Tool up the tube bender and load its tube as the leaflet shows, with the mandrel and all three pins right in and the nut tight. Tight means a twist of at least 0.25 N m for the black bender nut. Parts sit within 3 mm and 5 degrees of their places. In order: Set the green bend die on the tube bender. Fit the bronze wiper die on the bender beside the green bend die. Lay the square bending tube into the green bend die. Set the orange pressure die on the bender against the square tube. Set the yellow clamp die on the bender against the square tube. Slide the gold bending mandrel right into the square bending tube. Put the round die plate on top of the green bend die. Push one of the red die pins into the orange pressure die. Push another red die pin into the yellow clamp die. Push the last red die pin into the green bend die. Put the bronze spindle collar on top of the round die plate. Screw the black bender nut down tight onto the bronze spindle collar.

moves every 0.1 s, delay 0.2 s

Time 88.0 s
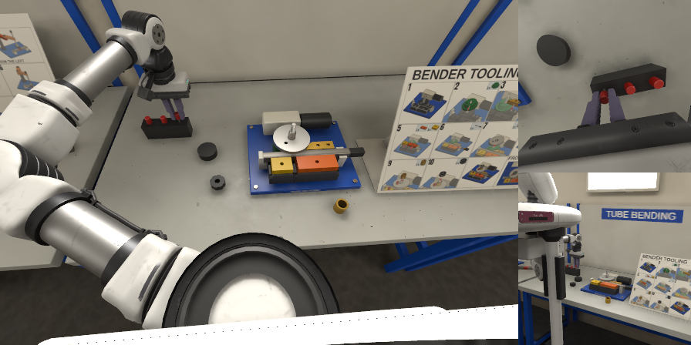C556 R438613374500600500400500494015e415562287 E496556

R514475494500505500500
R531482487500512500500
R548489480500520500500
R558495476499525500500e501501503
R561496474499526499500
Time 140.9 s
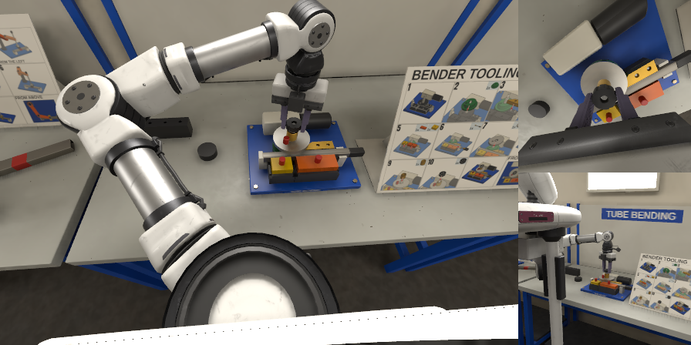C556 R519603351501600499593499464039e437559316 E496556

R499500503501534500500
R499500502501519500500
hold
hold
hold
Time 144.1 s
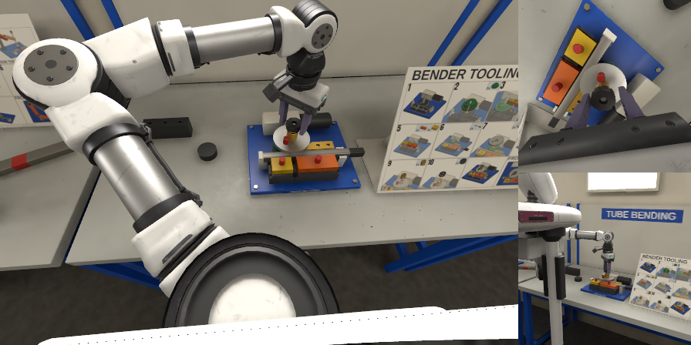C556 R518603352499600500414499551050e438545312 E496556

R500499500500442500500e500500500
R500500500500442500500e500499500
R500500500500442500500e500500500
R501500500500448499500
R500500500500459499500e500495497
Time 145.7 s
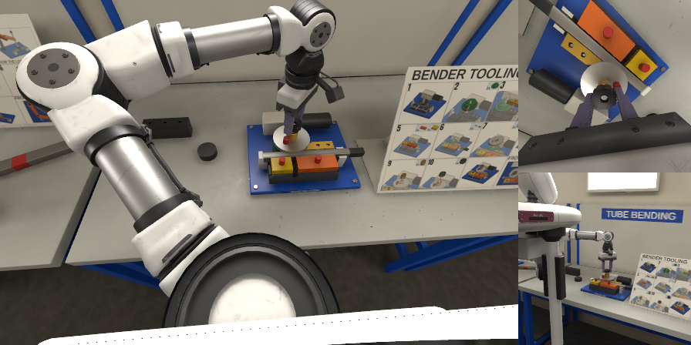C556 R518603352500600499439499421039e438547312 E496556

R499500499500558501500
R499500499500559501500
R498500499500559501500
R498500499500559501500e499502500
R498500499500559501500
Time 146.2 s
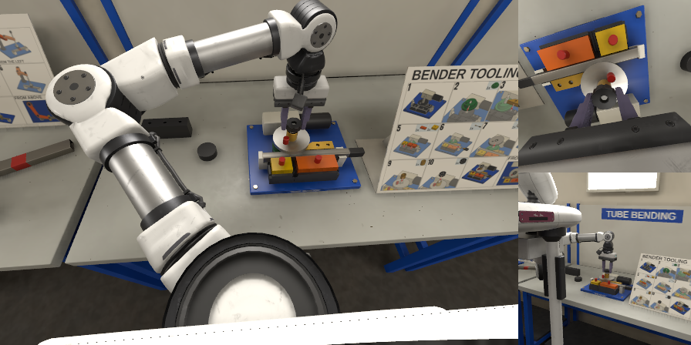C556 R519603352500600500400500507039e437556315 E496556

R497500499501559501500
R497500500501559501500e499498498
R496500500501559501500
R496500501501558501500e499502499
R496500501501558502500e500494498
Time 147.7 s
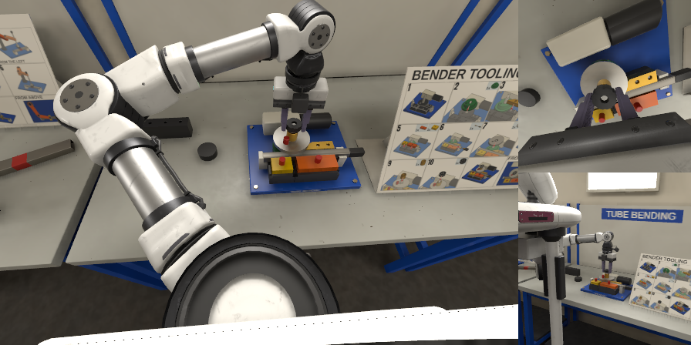C556 R519603351501600499599499483039e437559316 E496556

R499500503501540500500
R499500503501526500500
R500500503501512500500
hold
R500500502
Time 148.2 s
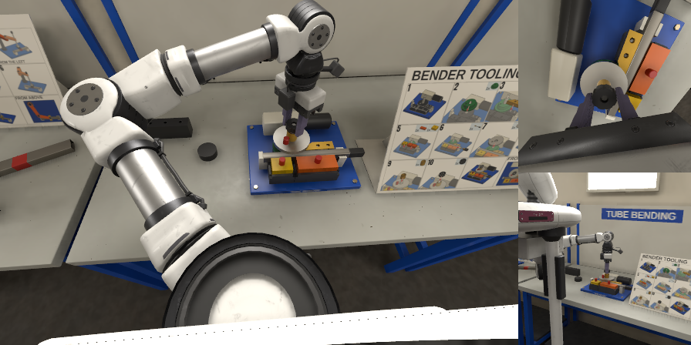C556 R519603351500600498556498417039e437561317 E496556

hold
R500500502501499500511
hold
hold
hold
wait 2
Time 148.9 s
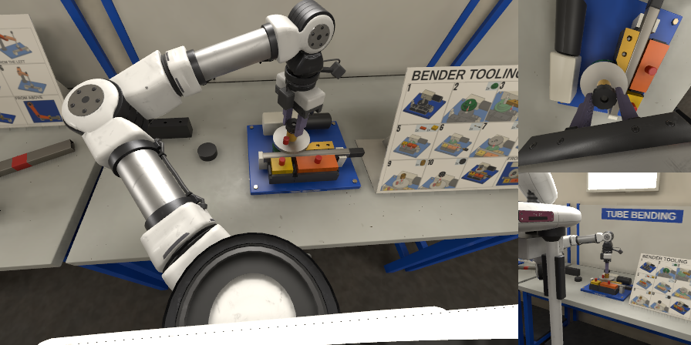C556 R519603351500600499553498415045e437561317 E496556

R500500500500492500500
R500500500500479500500
R500499500500464500500
R500499500500451500500
R500500501500444500500
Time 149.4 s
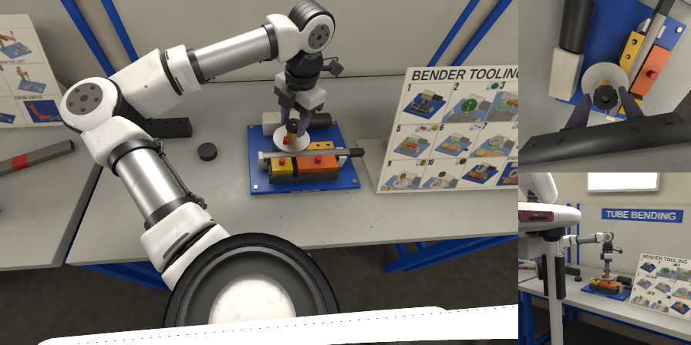C556 R519603352500600499565499424050e437560316 E496556

R500500501500442499500e499480492
R500500500501441499500
R500500499501441500500
R500500500500441499500
R500500501500441499500e500494498
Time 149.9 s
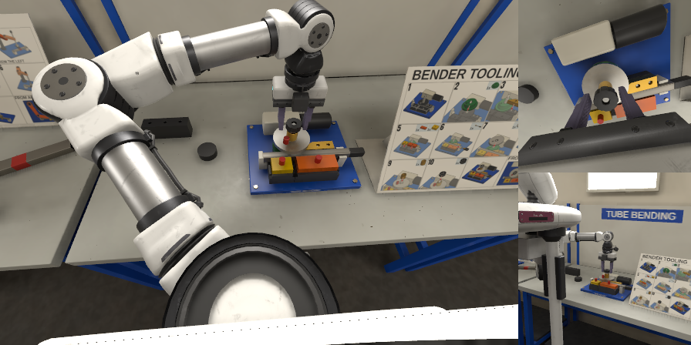C556 R519603352501600500599499512050e437551313 E496556

R500500501500441499500
R501500500500441499500e500500500
R500499500500441500500e500501500
R500500500500441500500e500504502
R500500500501441500500e500500501
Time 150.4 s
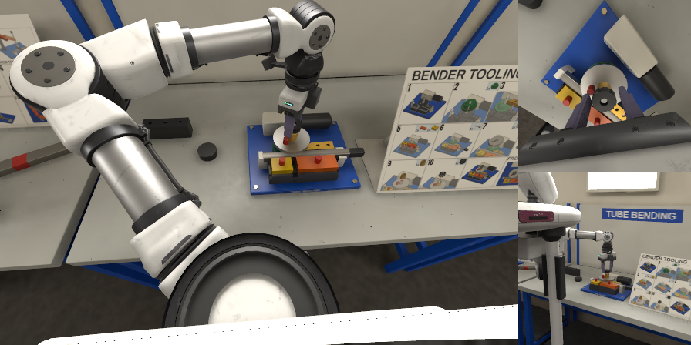C556 R519603352501600501536499593050e437546312 E496556

R500500500501441500500e500499500
R499500500500441499500e500500500
R499500500500441499500e501497499
R500500500500441500500e500501501
R500500500500441500500
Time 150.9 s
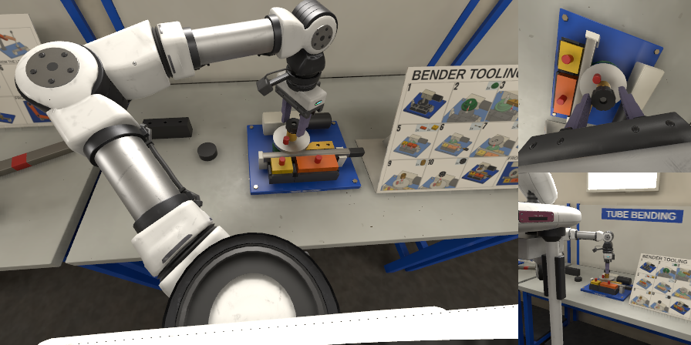C556 R519603352499600501434499576050e438546312 E496556

R500500500500441499500e500502501
R500499499500440500500e499501500
R500501499500441500500e500502501
R500500500500441500500e500500500
R500500500500441499500e500503501
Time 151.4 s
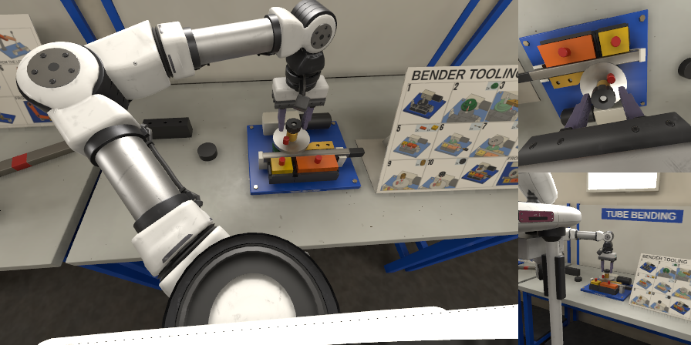C556 R518603352499600499403499477050e438546312 E496556

R500500500500442500500e500502501
R500500500500449500500
R501500500500459500500
R500500500500473500476
R500500500e500499499
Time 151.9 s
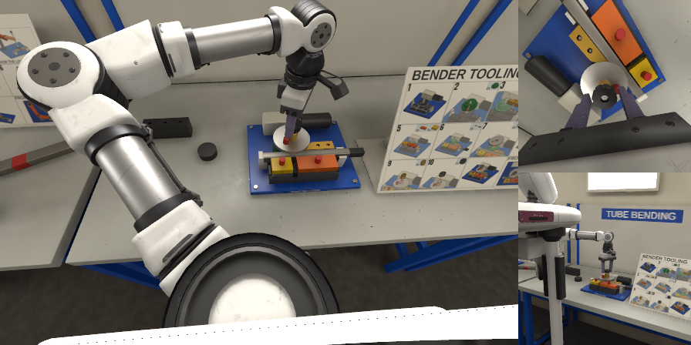C556 R519603352500600499470499405050e438545312 E496556

hold
R500500500500500500500
hold
hold
R500500501501508500500
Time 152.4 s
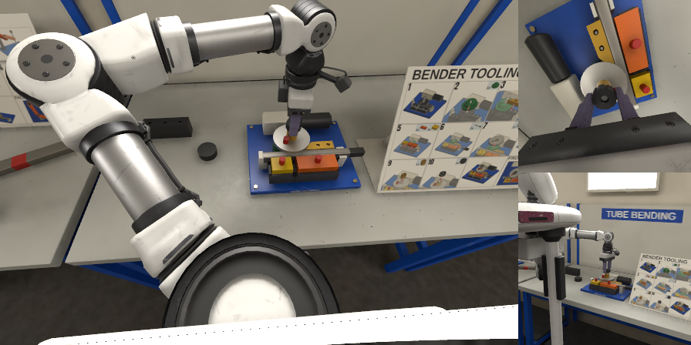C556 R519603351500600498494498400039e438543311 E496556

R500500501501521500500
R500500501501536500500
R500500501501549500500
R500500501500556500500e498519507
R500500500500558500500
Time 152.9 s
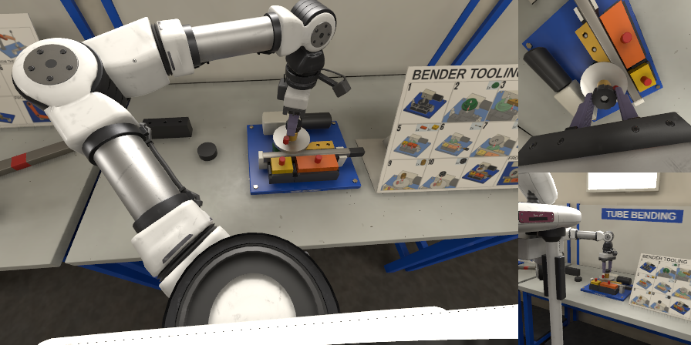C556 R518603351500600498466498406039e438546312 E496556

R499500500500559500500
R499500500500559501500e499520506
R499500500500559501500
R499500500500559501500e499505501
R498500500500559501500e498498498
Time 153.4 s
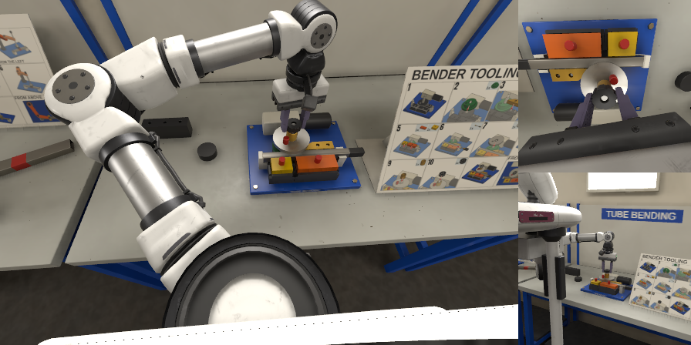C556 R519603352499600500401499483039e437556316 E496556

R498500500500558501500
R497500500500558501500e498498498
R497500500500559501500e498495497
R497500500500559501500
R497500501500559501500e498502499
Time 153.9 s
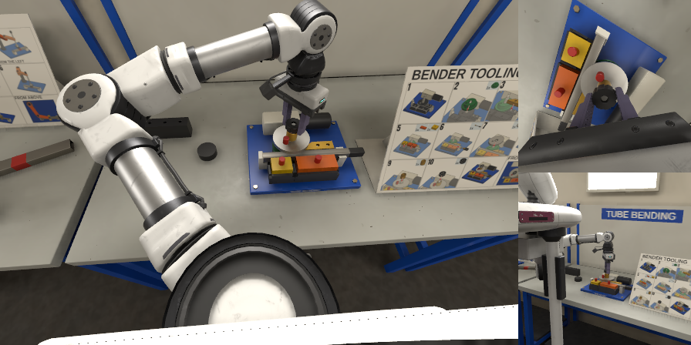C556 R519603352500600501438500579039e437558316 E496556

R497500501501559501500e500498499
R497500501501558501500
R497500502501558501500e498498498
R497500502501559501500e499496498
R497500502501559501500
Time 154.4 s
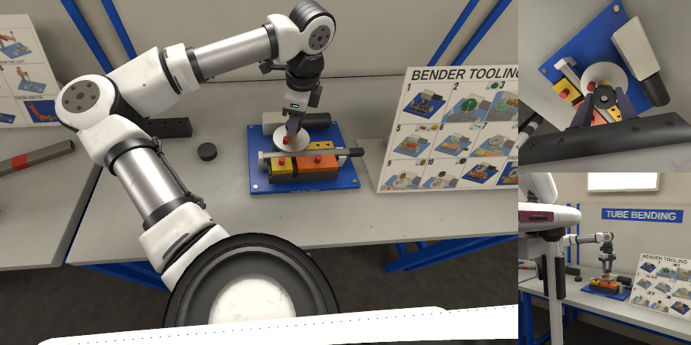C556 R519603351501600500541499591039e437560316 E496556

R497500503501558501500e500497499
R497500503500558501500e500495499
R498500502500558501500
R498500500500552501500e500495499
R498500499500542500500
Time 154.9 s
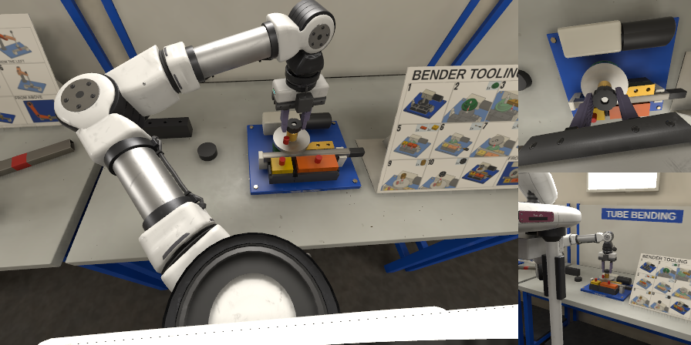C556 R519603352501600499600499508039e437559316 E496556

R498500499500528500500e499497498
R498500501500514501500
hold
hold
R498501500500509500500
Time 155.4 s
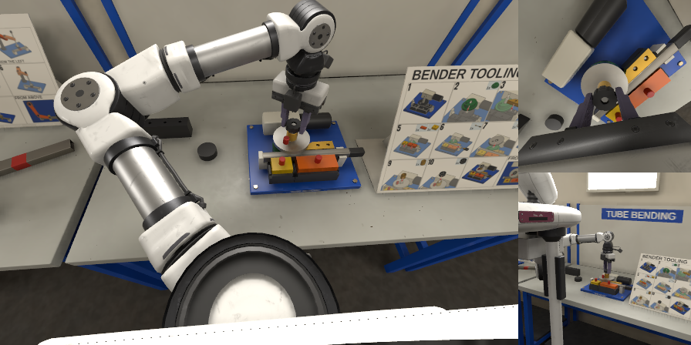C556 R519603352501600499586499448039e437558316 E496556

R498501500500516500500
R497501500500513500500
hold
R498500500500501501500
hold
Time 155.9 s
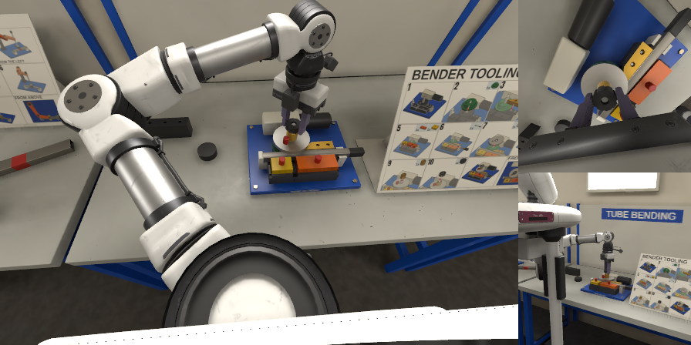C556 R519603352501600499577499436039e437559316 E496556

R498500500500500501513
hold
hold
hold
R499500500
hold
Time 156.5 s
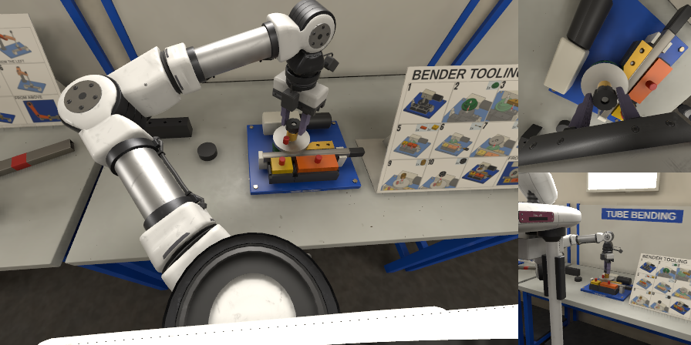C556 R519603352501600499576499435049e437559316 E496556

R500498500
R500486500
R500471500
R500458500
R500453500
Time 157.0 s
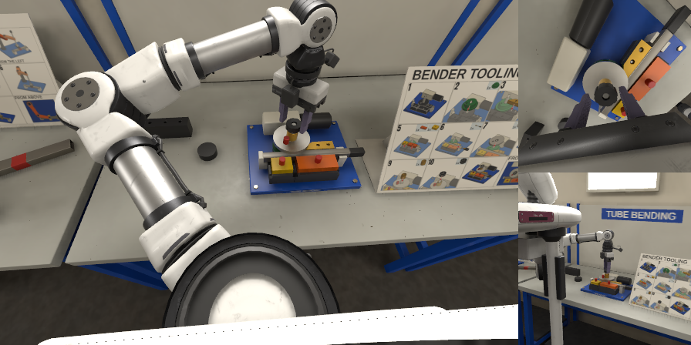C556 R518599352500600499576499435052e437558316 E496556

R500458500
R501467500
R500482500
R500494500
hold
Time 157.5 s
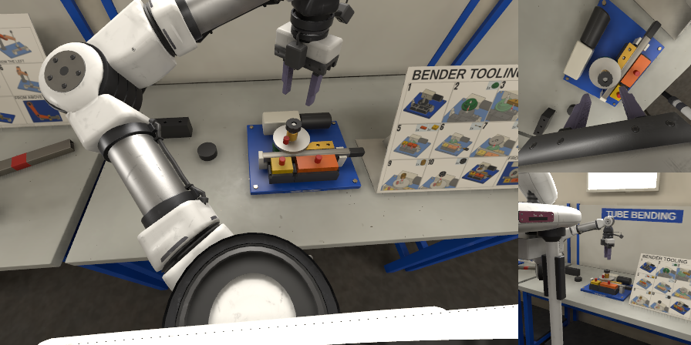C556 R519579352500600499576499435052e441548316 E496556

hold
hold
hold
hold
hold
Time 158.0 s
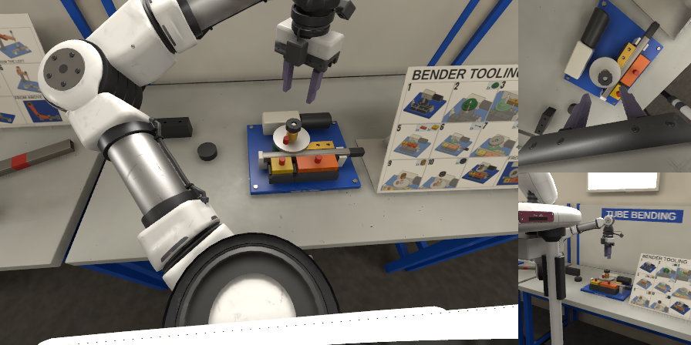C556 R519578352500600499576499435052e441547316 E496556

hold
hold
hold
hold
hold
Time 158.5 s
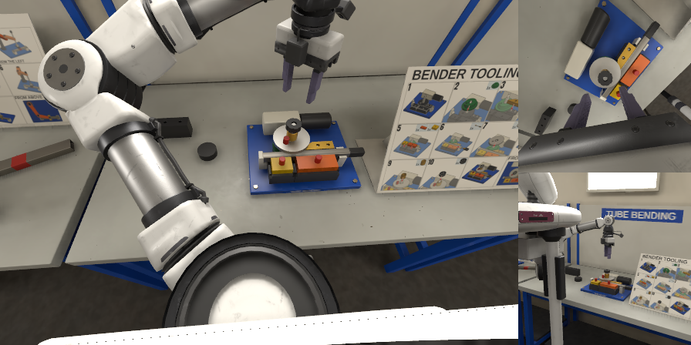C556 R519578352500600499576499435052e441547316 E496556

done
